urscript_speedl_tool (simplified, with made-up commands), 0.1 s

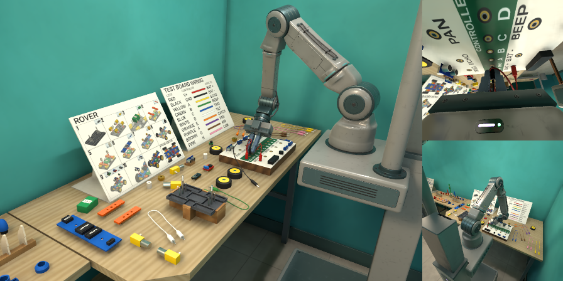R 175 545 1246, -35 74 -58, 85 -1 -52, 11. Base. Camera 609, 1 38 93, 100 -2 0

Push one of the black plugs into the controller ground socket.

speedl(in_tool([0.000, 0.000, 0.000, 0.00, 0.00, 0.00]), a=5)
rq_move(255)
set_base([0.000, 0.000, 0.00])
